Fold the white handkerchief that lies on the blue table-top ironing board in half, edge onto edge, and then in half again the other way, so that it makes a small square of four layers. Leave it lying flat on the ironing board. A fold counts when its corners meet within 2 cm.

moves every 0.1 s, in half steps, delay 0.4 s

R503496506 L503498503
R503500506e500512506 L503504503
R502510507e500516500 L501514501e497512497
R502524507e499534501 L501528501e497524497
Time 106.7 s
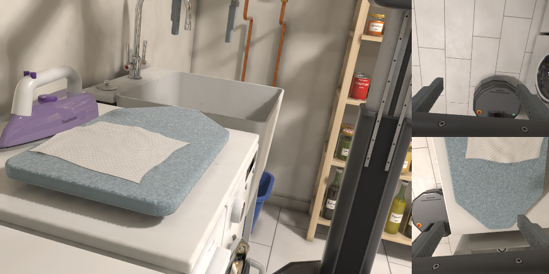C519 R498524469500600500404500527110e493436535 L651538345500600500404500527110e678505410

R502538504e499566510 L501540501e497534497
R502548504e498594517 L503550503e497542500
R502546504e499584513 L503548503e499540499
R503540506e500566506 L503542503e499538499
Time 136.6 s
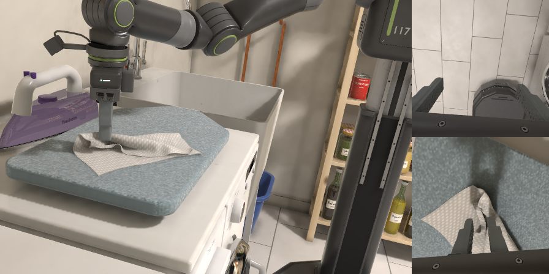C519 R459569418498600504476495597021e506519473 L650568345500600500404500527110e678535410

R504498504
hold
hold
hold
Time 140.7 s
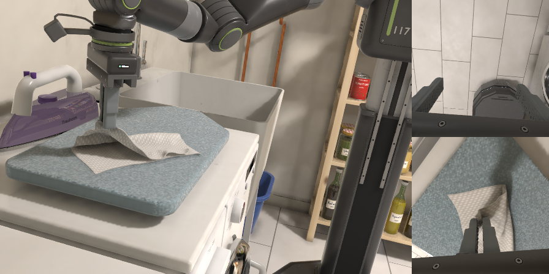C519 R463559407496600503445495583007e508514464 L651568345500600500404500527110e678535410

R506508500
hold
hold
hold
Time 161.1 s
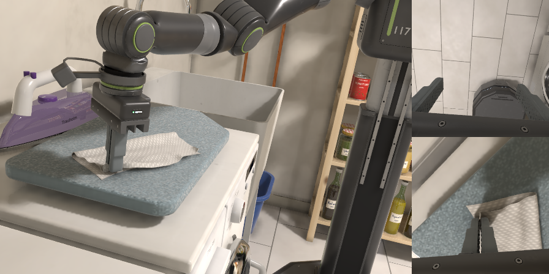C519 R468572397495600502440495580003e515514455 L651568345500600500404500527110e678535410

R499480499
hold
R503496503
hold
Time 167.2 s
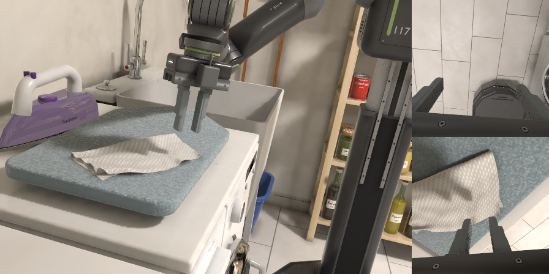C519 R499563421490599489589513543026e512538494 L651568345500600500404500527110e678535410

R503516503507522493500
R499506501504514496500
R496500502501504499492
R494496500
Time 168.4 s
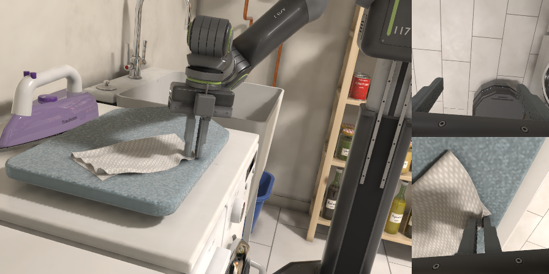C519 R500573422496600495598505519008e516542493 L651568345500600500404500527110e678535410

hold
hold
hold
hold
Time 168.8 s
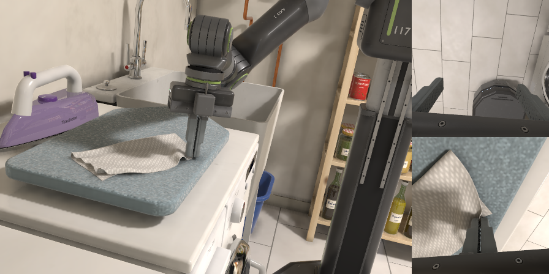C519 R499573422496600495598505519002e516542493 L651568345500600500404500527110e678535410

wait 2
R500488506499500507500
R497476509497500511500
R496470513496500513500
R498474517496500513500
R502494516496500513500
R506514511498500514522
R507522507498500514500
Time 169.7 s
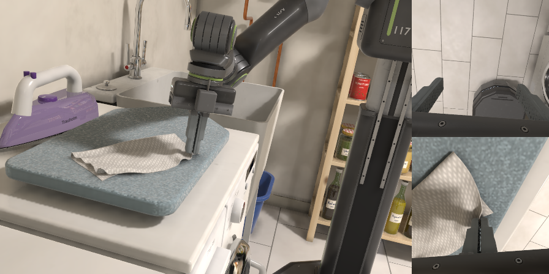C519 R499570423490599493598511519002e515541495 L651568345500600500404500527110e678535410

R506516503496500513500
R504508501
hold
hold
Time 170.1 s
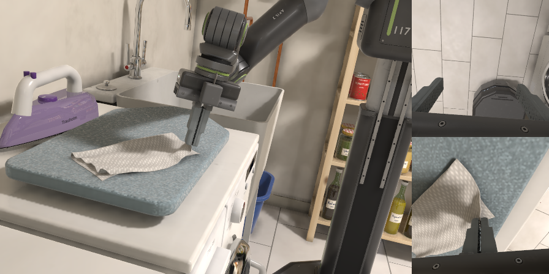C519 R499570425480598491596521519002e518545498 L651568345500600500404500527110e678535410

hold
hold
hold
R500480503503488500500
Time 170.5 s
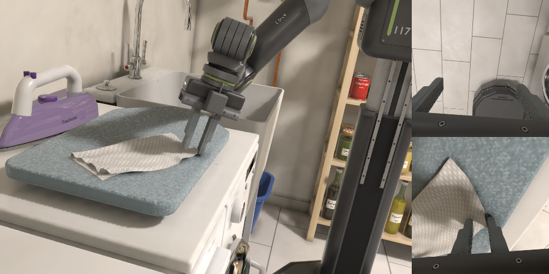C519 R499572425476596490595526518024e520547499 L651568345500600500404500527110e678535410

R496462502506474497524
R486446498507470496500
R472440495508470494500
R450444486508470491500
R434456479510470490500
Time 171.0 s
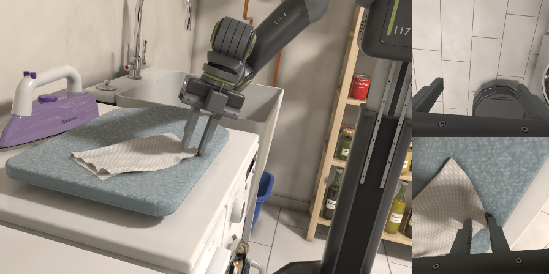C519 R499569425477597489593525525024e517544498 L651568345500600500404500527110e677535410

R431472476511470488500
R437488473512470487500
R451498476511470486500
R470504480511472486500
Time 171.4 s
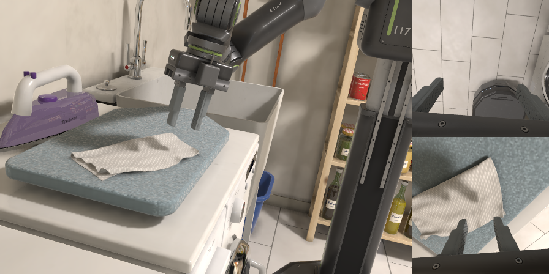C519 R490558423485598491586517548048e507531493 L651568345500600500404500527110e678535410

R486502489507482493500
R499498499501494499500
hold
hold
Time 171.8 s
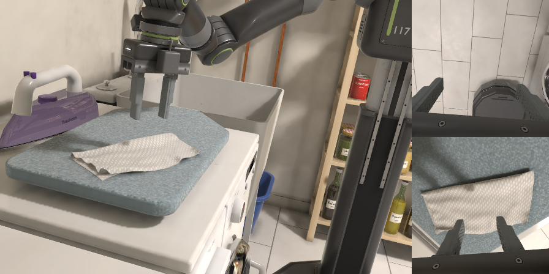C519 R477556417498600498574503567048e505523481 L650568345500600500404500527110e678535410

hold
hold
R503500500
hold
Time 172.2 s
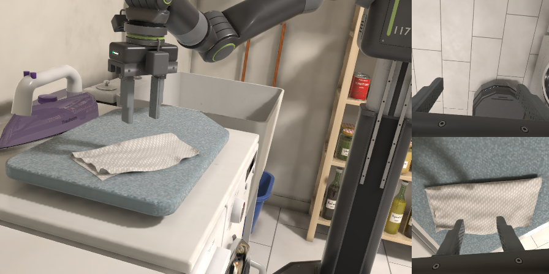C519 R475556416500600500570500571048e505523480 L651568345500600500404500527110e678535410

hold
hold
R504510504
R506524505
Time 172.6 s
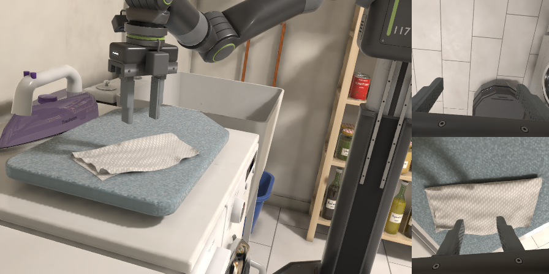C519 R475557416500600500570500571048e505523480 L651568345500600500404500527110e678535410

R504536504
R504540504
R504542504500502500500
R504538504
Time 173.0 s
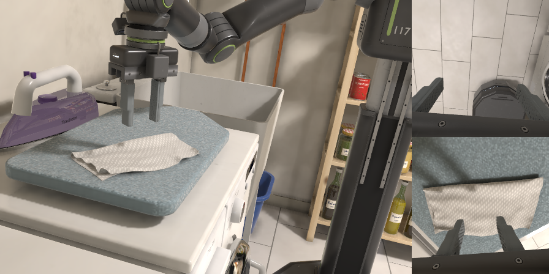C519 R476560416500600500570500571048e506524481 L651568345500600500404500527110e678535410

R503532503
R503526503
R504518501
R504510501
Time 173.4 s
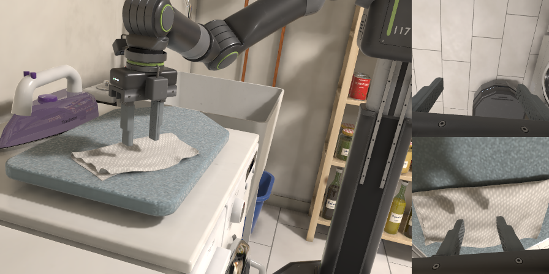C519 R476569417500600500571499570048e508528481 L651568345500600500404500527110e678535410

R501502501
R501502501500500500490
hold
hold
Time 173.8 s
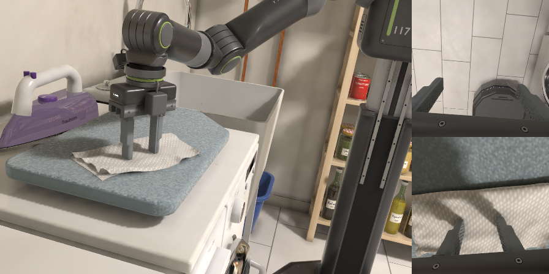C519 R476574417500600500571500570048e509530481 L651568345500600500404500527110e678535410

hold
R503502503500500500490
hold
hold
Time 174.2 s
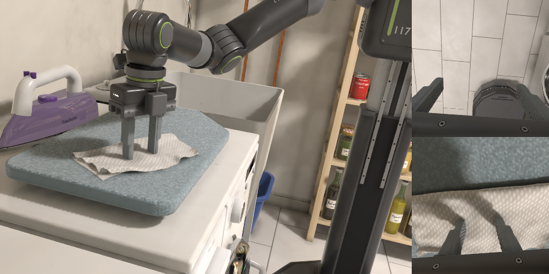C519 R476574417500600500571500570038e509530481 L651568345500600500404500527110e678535410

hold
R503502503500500500490
hold
hold
hold
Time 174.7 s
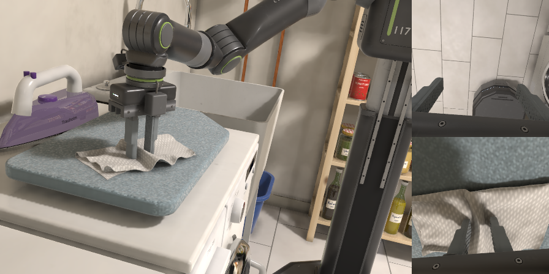C519 R476574417500600500571500570029e509530481 L651568345500600500404500527110e678535410

R503502503500500500491
hold
hold
hold
R503502503500500500495
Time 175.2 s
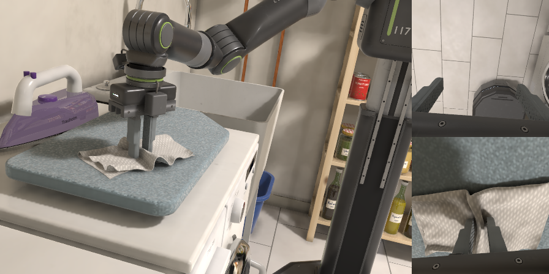C519 R476574417500600500571500570013e509530481 L651568345500600500404500527110e678535410

R503502503500500500495
hold
hold
hold
hold
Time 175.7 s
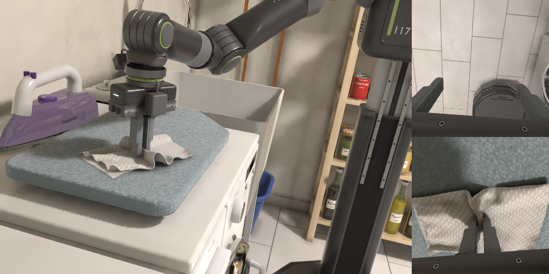C519 R476574417500600500571500571008e509530482 L651568345500600500404500527110e677535410

R501490501490500510500
R500472503481502520500
R500452506477502525500
R499436504474500525500
R496424502474500525500
R490418502475500523500
R480418503475500523500
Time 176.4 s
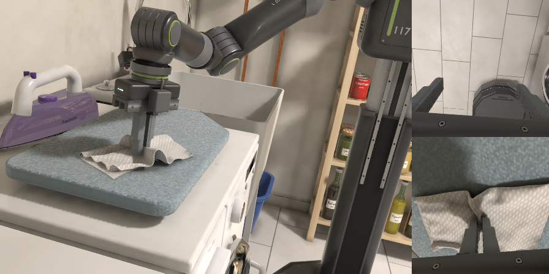C519 R476570417490599491571514569006e508532490 L650568345500600500404500527110e678535410

R469424507477500525500
R458438507477500525500
R452458507475500523500
R456478508475500523500
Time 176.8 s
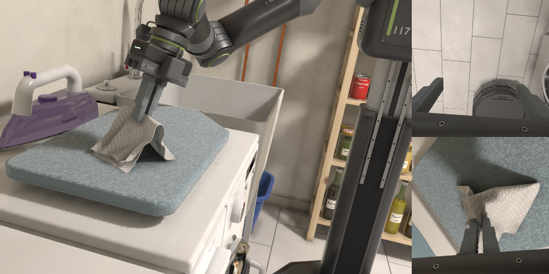C519 R474553417471592472565540564006e502526502 L651568345500600500404500527110e678535410

R466492507478500523500
R483498503486500515500
R496498502495500506500
hold
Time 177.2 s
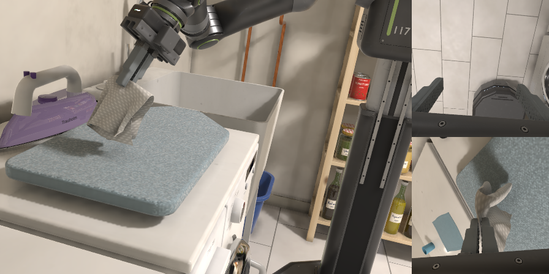C519 R464542418455578456556563555004e497519514 L651568345500600500404500527110e678535410

R504498501
hold
hold
R502496504
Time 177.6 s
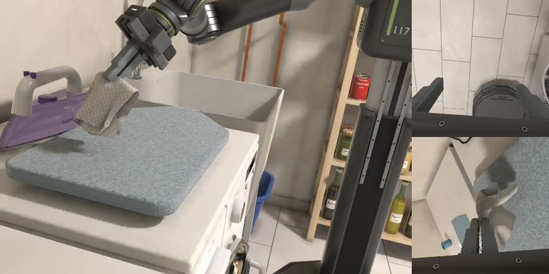C519 R460542419448570450550572549004e498519517 L651568345500600500404500527110e678535410

hold
hold
hold
hold
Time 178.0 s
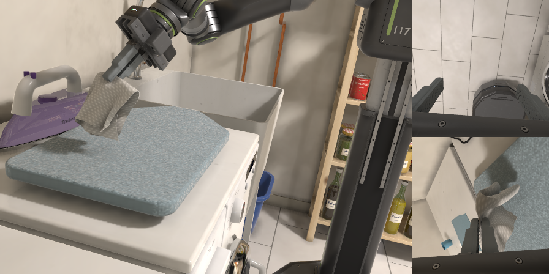C519 R460542419449570450550572549004e498519518 L651568345500600500404500527110e678535410

hold
hold
R505514513
R508530521
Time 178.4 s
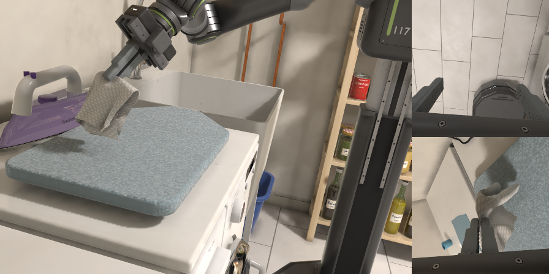C519 R460542419448570450550572549004e497519518 L651568345500600500404500527110e678535410

R515530534
R524524545
R537518551
R544512553
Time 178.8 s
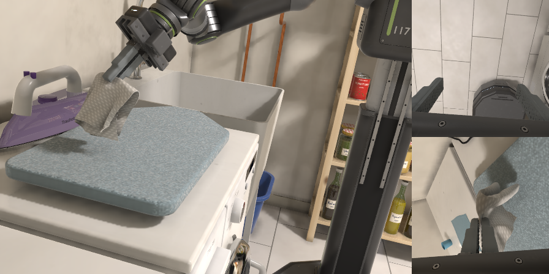C519 R460544420449570450550572549004e498520520 L651568345500600500404500527110e678535410

R548510551
R548512548
R547516547501500499500
R547520547504500496500
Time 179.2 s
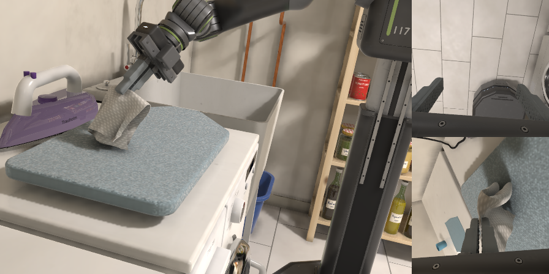C519 R467550430448570450549572549004e499516532 L650568345500600500404500527110e678535410

R544524544504500496500
R541528541504500496500
R539532540504500496500
R536534537504500496500
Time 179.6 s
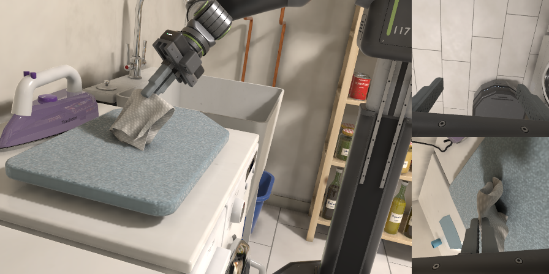C519 R477553440449570450550571549004e500511541 L651568345500600500404500527110e678535410

R532536533505500494500
R528534529505500494500
R523530522504500496500
R517524516504500496522
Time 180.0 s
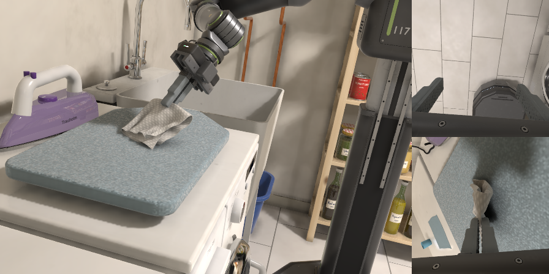C519 R486560449452573453552568551004e504514548 L651568345500600500404500527110e678535410

R513516512504500496500
R509510508503500497500
R506506505
R503500503501500499500
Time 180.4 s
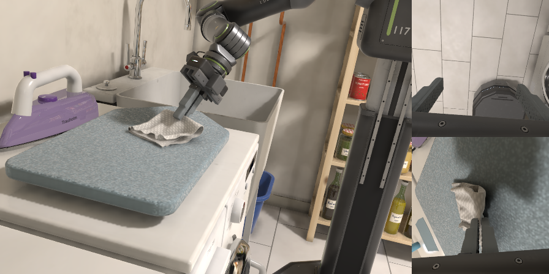C519 R491568454455577455555564554004e508520552 L651568345500600500404500527110e678535410

hold
hold
hold
hold
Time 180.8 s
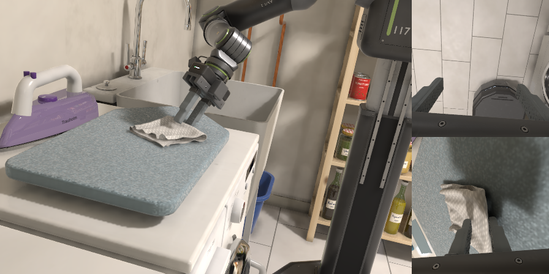C519 R492570455456579457556562555026e509521552 L651568345500600500404500527110e677535410

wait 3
R503498500
hold
R501498501
hold
R503496503
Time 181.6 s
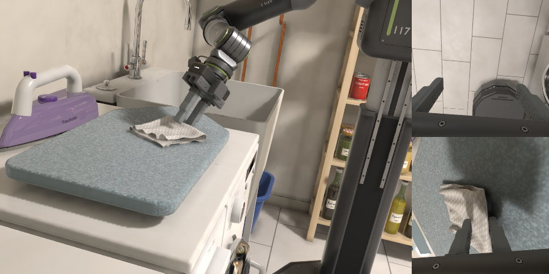C519 R492570455456579457557561555026e509521552 L651568345500600500404500527110e677535410

R509484508508500494500
R515470514517500485500
R517462516518498481500
R519460521518498484538
R513472515518488492500
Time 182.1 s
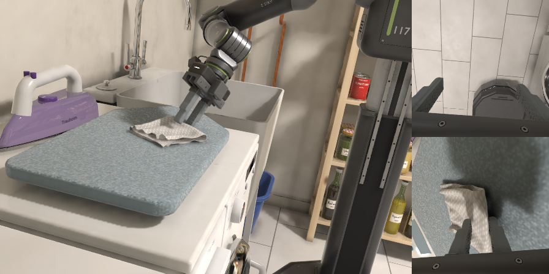C519 R493569456458581459558559557026e507518551 L651568345500600500404500527110e677535410

R507486507517476500500
R503490503517470502500
R500490503517468502500
R500490500516468501500
